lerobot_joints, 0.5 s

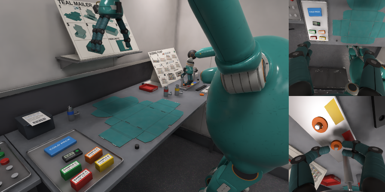R joints 57 81 -59 89 -87 69 49, 477 -426 29, 11 11 -99, -87 49 -4, 27, tips 0 -25 130, 12 19 132, -12 19 131. L joints -13 145 28 79 -39 95 -78, 396 378 398, 1 1 -100, 0 -100 -1, 126, tips 0 75 145, 12 -74 147, -12 -74 147. Torso joints 486. Base. Camera -78 798 461, 57 -72 -38, -78 -62 0
{"right_j1.pos": 56.8, "right_j2.pos": 80.5, "right_j3.pos": -58.9, "right_j4.pos": 88.6, "right_j5.pos": -86.7, "right_j6.pos": 69.4, "right_j7.pos": 49.2, "right_grip.pos": 21, "right_thumb_x.pos": 0.0, "right_thumb_y.pos": -24.7, "right_thumb_z.pos": 129.8, "right_index_x.pos": 11.5, "right_index_y.pos": 19.3, "right_index_z.pos": 131.7, "right_middle_x.pos": -11.5, "right_middle_y.pos": 19.2, "right_middle_z.pos": 130.9, "left_j1.pos": -12.9, "left_j2.pos": 145.0, "left_j3.pos": 27.6, "left_j4.pos": 79.5, "left_j5.pos": -39.1, "left_j6.pos": 95.0, "left_j7.pos": -78.0, "left_grip.pos": 100, "left_thumb_x.pos": 0.0, "left_thumb_y.pos": 75.1, "left_thumb_z.pos": 145.4, "left_index_x.pos": 11.5, "left_index_y.pos": -74.1, "left_index_z.pos": 146.5, "left_middle_x.pos": -11.5, "left_middle_y.pos": -74.1, "left_middle_z.pos": 146.5, "t1.pos": 485.7, "forward.pos": 0.0, "left.pos": 0.0, "turn_left.pos": 0.0}

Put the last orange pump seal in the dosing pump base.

{"right_j1.pos": 57.8, "right_j2.pos": 81.5, "right_j3.pos": -58.2, "right_j4.pos": 89.2, "right_j5.pos": -85.9, "right_j6.pos": 70.9, "right_j7.pos": 49.4, "right_grip.pos": 31, "right_thumb_x.pos": 0.0, "right_thumb_y.pos": -28.7, "right_thumb_z.pos": 129.8, "right_index_x.pos": 11.5, "right_index_y.pos": 28.3, "right_index_z.pos": 130.7, "right_middle_x.pos": -11.5, "right_middle_y.pos": 27.9, "right_middle_z.pos": 130.9, "left_j1.pos": -13.0, "left_j2.pos": 145.0, "left_j3.pos": 27.6, "left_j4.pos": 79.5, "left_j5.pos": -39.1, "left_j6.pos": 95.0, "left_j7.pos": -78.0, "left_grip.pos": 100, "left_thumb_x.pos": 0.0, "left_thumb_y.pos": 75.2, "left_thumb_z.pos": 145.4, "left_index_x.pos": 11.5, "left_index_y.pos": -74.1, "left_index_z.pos": 146.5, "left_middle_x.pos": -11.5, "left_middle_y.pos": -74.1, "left_middle_z.pos": 146.5, "t1.pos": 485.9, "forward.pos": -0.1, "left.pos": -0.2, "turn_left.pos": 0.0}
